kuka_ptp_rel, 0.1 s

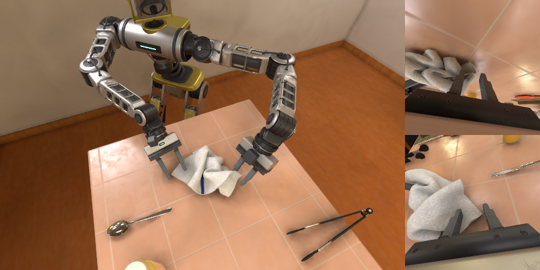R joints 90 -21 -95 54 -109 41 35, 501 303 18, 41 63 -66, 79 -61 -8, 47. L joints 37 92 -32 87 112 -66 -38, 451 503 40, 50 -29 -82, 50 87 0, 33. Torso joints 335. Camera 728 503 628, -53 -23 -81, -38 92 -2

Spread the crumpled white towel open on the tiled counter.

R: GRIP(47.0)
